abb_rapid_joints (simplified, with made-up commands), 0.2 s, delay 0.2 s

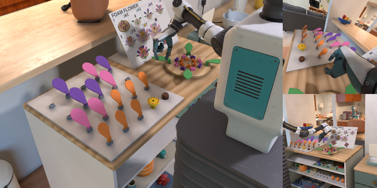R joints 45 31 57 74 -102 -52, 523 -339 128, -22 33 -92, 58 80 15, 15, tips 15 26 124, 15 69 125, 7 43 74, -10 40 66, -21 39 59. Torso joints 397. Base. Camera -156 610 774, 52 -61 -59, -77 -64 -2
MoveAbsJ [44.5,31.2,57.3,74.1,-101.9,-52.2], v10, fine, tool0;
g_MoveTo 15.3;
Set_thumb [15.1,25.6,124.0];
Set_index [14.9,68.5,125.2];
Set_middle [6.6,43.3,74.3];
Set_ring [-9.8,40.0,66.0];
Set_little [-21.5,39.3,59.3];
Set_torso [397.1];
Set_base [0.0,0.0,0.0];

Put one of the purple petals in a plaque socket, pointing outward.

MoveAbsJ [49.3,17.7,58.5,61.1,-102.9,-61.5], v300, fine, tool0;
g_MoveTo 15.0;
Set_thumb [15.1,25.2,124.0];
Set_index [14.6,68.4,125.1];
Set_middle [6.5,43.4,74.5];
Set_ring [-9.8,40.0,66.2];
Set_little [-21.0,39.1,59.4];
Set_base [-0.1,-0.1,0.0];
